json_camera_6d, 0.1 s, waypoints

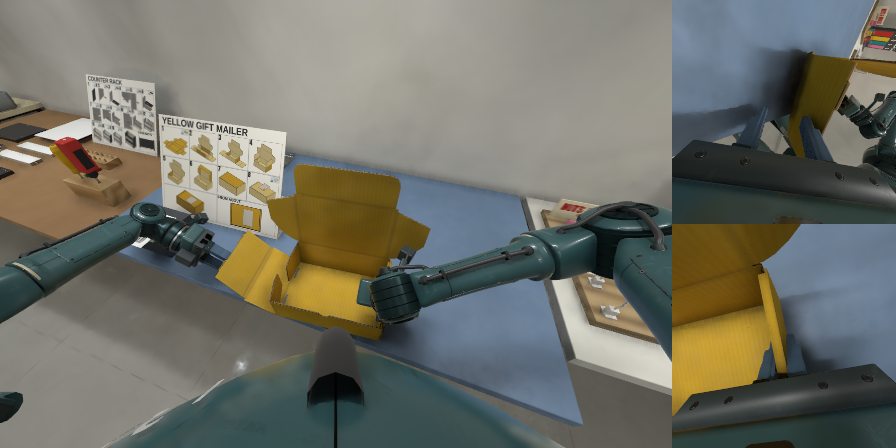R 109 168 545, 12 30 95, 97 17 -17, 9. L -249 103 582, 80 54 25, 55 -49 -68, 47. Base. Head 0 45. Camera 539, 0 -71 -71
{"right": {"position": [0.109, 0.168, 0.545], "rotation": [0.217, -0.937, 0.274, 0.969, 0.173, -0.174], "gripper": 0.009}, "left": {"position": [-0.249, 0.103, 0.582], "rotation": [0.242, -0.685, 0.687, 0.545, -0.489, -0.681], "gripper": 0.047}, "base": [0.000, 0.000, 0.000], "head": [-0.001, 0.784]}

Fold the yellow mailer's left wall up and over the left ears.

{"right": {"position": [0.107, 0.167, 0.545], "rotation": [0.221, -0.935, 0.277, 0.969, 0.178, -0.171], "gripper": 0.000}, "left": {"position": [-0.219, 0.110, 0.575], "rotation": [0.247, -0.683, 0.688, 0.503, -0.516, -0.693], "gripper": 0.073}, "base": [0.000, 0.000, -0.001], "head": [-0.003, 0.784]}
